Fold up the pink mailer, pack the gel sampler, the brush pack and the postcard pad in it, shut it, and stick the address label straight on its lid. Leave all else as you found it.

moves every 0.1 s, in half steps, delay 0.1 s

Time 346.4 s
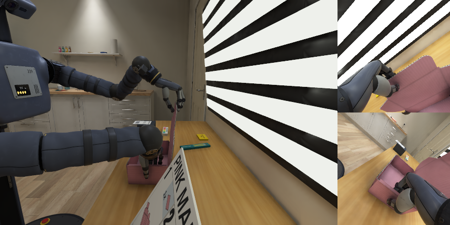C513 R482580377499599516494484599003t516527624i521545624m504544623r489549619l473552609e419529309 L508529409521598499402521501005t515466625i521446626m504445625r488446622l472442609e430519470

Lt501489497i499506498m500502499r500506499
Lt503474488i498514493m500505496l501503499
Lt506461478i498521489m500508494r501506497l502503499
Lt506460476i499521488r501507496l502504499
Lt506460477i500522489m501509496
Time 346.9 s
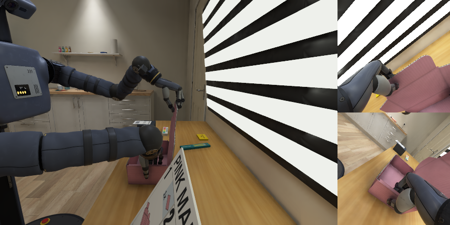C513 R482580377499599516494484599003t516527624i521545624m504544623r489549619l473552609e419529309 L508529409520598499402520502000t515462624i519450625m504449624r487449622l471446609e430519470

L498498500500498496500l501503499
L490500501499498490500t506461478r502507497l501503499
L482502501499498482500i498523488
L480504501500498478500
L480504499500500476500
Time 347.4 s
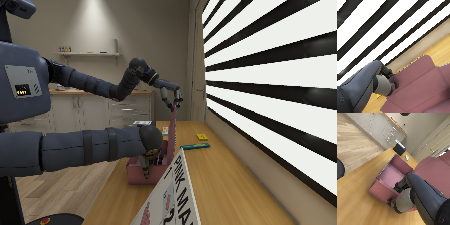C513 R482580377499599516494484598003t516526624i521545624m504544623r489549619l473552609e419529309 L506529409527596499404527501000t515462624i520450625m505450624r487450622l472447609e429522472

L480506499500500476500
L480508499500498474500
L482510499500498472500
L484512499500498470500
L486512499500500470500
